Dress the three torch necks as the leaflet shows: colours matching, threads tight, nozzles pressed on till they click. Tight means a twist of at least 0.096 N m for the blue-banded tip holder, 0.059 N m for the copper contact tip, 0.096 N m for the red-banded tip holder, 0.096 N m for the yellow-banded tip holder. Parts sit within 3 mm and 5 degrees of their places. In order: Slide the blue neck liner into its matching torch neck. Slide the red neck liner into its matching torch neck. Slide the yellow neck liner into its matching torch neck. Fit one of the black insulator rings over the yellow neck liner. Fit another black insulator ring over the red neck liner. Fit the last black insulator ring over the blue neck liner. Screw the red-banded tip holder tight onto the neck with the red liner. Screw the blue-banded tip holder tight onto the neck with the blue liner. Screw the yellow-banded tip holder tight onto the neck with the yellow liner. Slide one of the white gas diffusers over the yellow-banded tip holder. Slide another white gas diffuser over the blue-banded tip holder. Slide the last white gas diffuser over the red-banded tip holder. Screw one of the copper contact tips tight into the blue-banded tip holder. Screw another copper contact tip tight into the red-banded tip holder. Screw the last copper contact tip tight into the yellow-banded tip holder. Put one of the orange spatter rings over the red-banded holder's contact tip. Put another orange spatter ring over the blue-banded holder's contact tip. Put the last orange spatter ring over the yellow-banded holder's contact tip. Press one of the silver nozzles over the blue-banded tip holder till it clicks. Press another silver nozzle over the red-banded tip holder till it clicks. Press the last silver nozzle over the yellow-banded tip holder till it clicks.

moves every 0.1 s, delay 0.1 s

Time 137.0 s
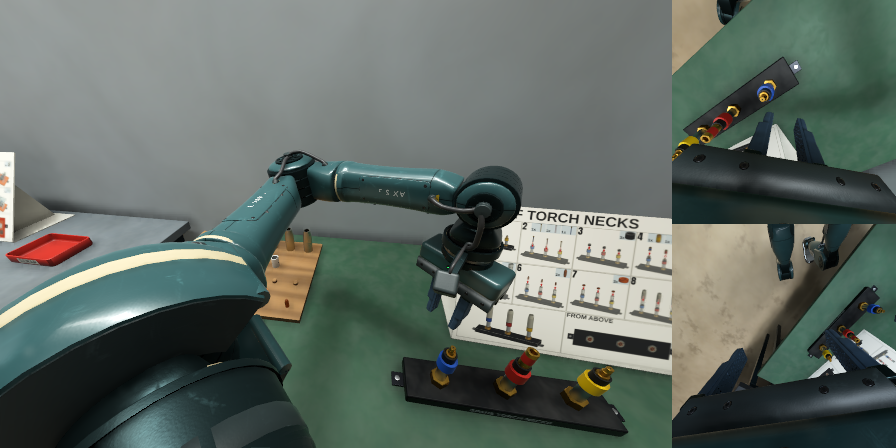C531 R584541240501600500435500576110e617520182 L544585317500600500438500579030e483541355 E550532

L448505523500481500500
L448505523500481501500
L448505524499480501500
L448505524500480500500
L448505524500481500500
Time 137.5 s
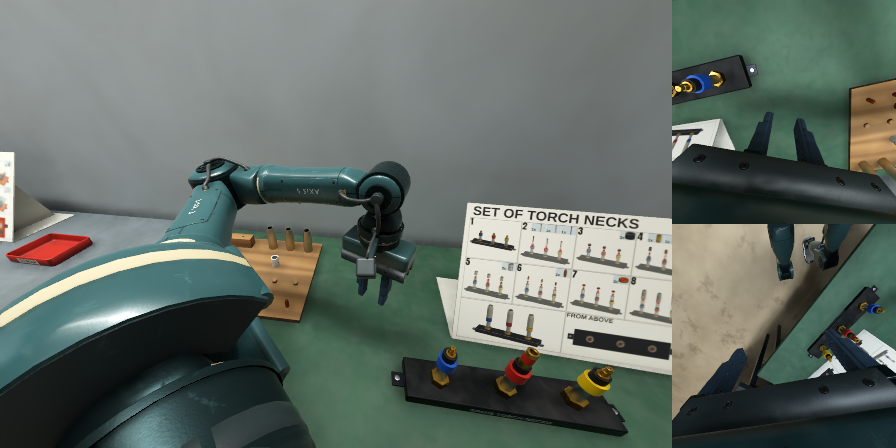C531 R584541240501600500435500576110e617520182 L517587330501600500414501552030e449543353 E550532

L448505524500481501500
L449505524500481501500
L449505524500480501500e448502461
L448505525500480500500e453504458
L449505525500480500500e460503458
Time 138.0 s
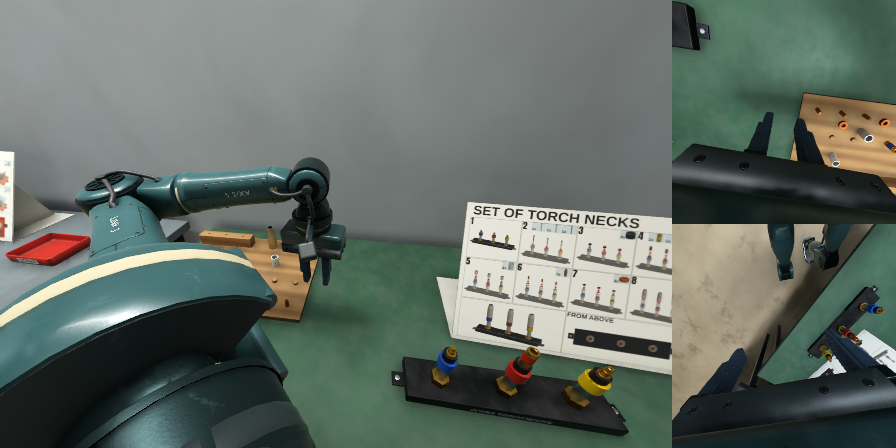C531 R584540240501600500435500576110e617520182 L486589344500600500401500515030e412544331 E550532

L449505524500480500500e467501459
L448505524500480501500e473501461
L448505524500481501500e478501465
L448505525500481501500e482500468
L449505525500481501500e487500474
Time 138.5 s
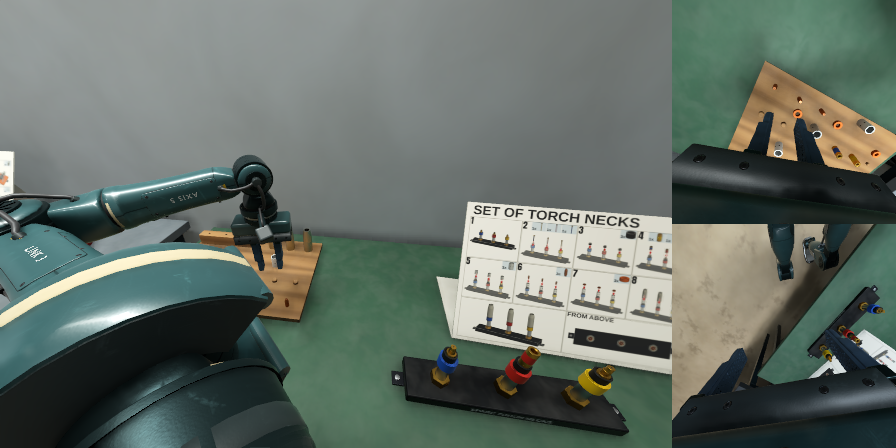C531 R584540240501600500435500576110e617520182 L462592355500600500402500483030e400545314 E550532

L449505525500480501500e490500478
L448505525501480500500e493500483
L447505525501480500500e494499487
L449507524500481501500e497500493
L452511523500481501500e498500498
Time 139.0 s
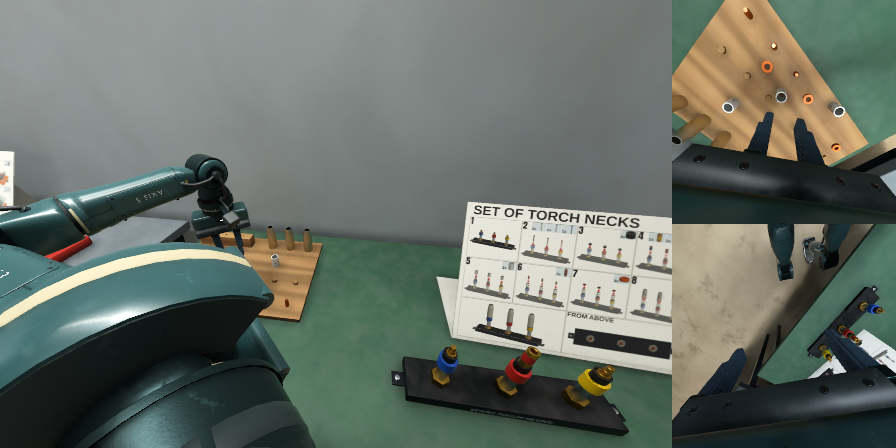C531 R584540240501600500435500576110e617520182 L431595369500600500416500446030e396545303 E550532

L462520519500480501500e499502500
Re501501501 L473527513501481501500e500504501
L487525507501488500500
L496518503
L501509500
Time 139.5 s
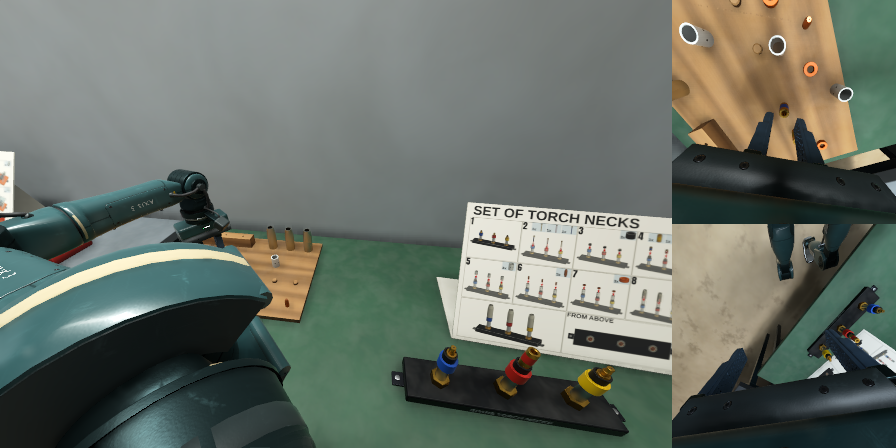C531 R584540240501600500435500576110e617521182 L419605375500600500432500426030e396546303 E550532

L501503500
hold
hold
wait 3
L500507500
L499514500
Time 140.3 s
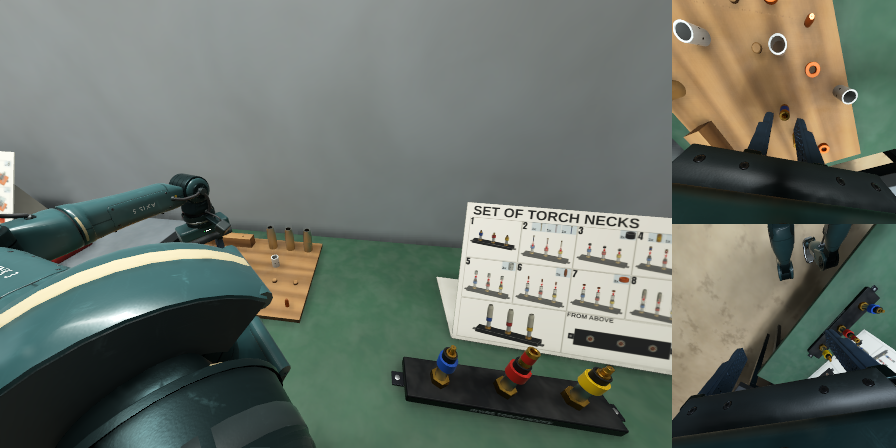C531 R584540240501600500435500576110e617521182 L419607375500600500432500427030e396546303 E550532

L499517500
L500515500
L500511500
L500507500
hold
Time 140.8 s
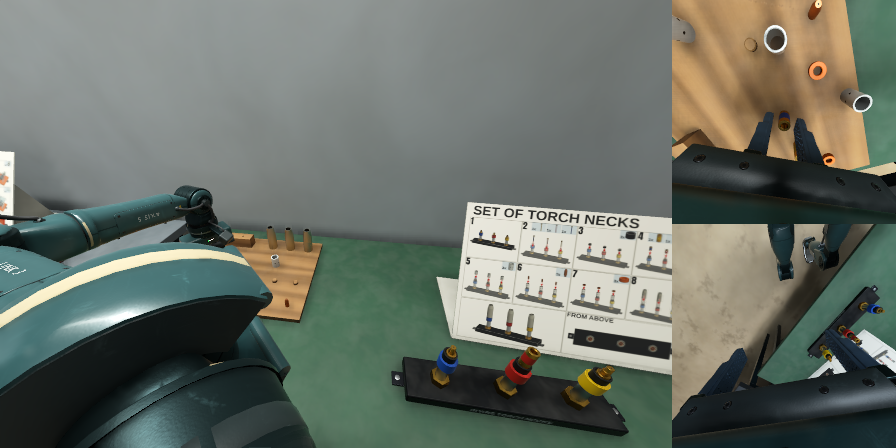C531 R584540240501600500435500576110e617521182 L419615375500600500432500427030e396547304 E550532

hold
L500500500500500500477
hold
hold
hold
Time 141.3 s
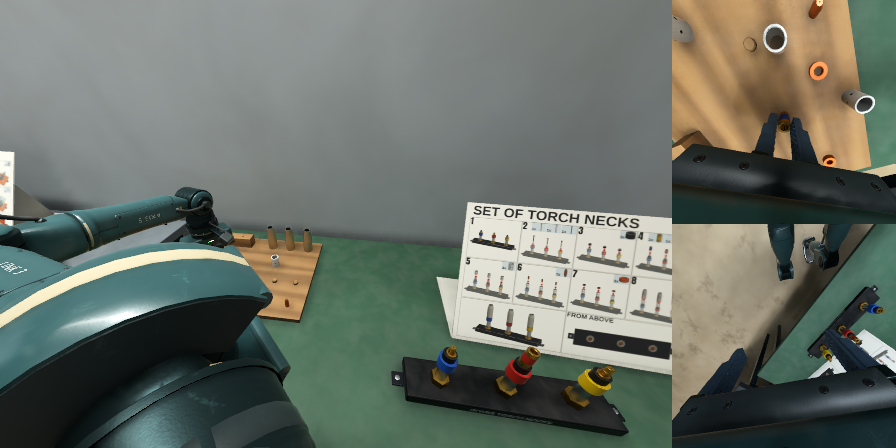C531 R584540240501600500435500576110e617521182 L419615375500600500432500427016e396547304 E550532

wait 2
L500499500
L500493500
L500485500e499501497
L500479500e499502497
L499477500
